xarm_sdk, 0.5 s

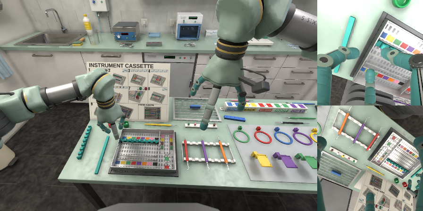R 425 -154 294, 0 0 -100, 0 100 0, 142, tips 0 -82 147, 71 41 147, -71 41 147. L 507 182 87, 0 0 -100, 81 -58 0, 41, tips 0 29 146, 25 -14 146, -24 -14 147. Base. Head 0 40. Camera 112 0 565, 76 0 -65, 0 -100 0
right.set_servo_cartesian([425.3, -153.7, 294.5, 180.0, -0.1, -180.0])
right.set_gripper_position(850)
right.move_thumb(0.0, -81.8, 146.7)
right.move_index(70.7, 40.7, 146.7)
right.move_middle(-70.7, 40.7, 146.7)
left.set_servo_cartesian([507.3, 182.4, 86.5, 179.9, 0.1, 54.3])
left.set_gripper_position(244)
left.move_thumb(0.0, 28.5, 146.3)
left.move_index(24.6, -14.4, 146.2)
left.move_middle(-24.5, -14.0, 146.6)
base.move(0.0, 0.0, 0.0)
head.move(-0.1, 40.1)

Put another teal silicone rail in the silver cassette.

right.set_servo_cartesian([425.3, -153.6, 294.6, 180.0, -0.1, -180.0])
left.set_servo_cartesian([510.3, 257.6, 88.1, 179.9, 0.3, 32.1])
left.set_gripper_position(245)
left.move_thumb(0.0, 28.1, 146.4)
left.move_index(24.3, -14.0, 146.1)
left.move_middle(-25.3, -14.4, 146.7)
